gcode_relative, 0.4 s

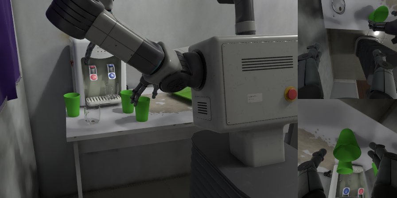R 473 245 112, 29 14 -95, -45 89 0, 105, tips 0 -62 146, 12 61 147, -12 61 147. L 374 424 319, 0 0 -100, 0 -100 0, 126, tips 0 75 145, 12 -74 147, -12 -74 147. Camera -641 560 515, 90 -27 -33, -29 -96 1

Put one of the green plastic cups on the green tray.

T1 G91 G1 X6.3 Y2.4 Z-20.4 A0.0 B0.0 C0.0 S105.6
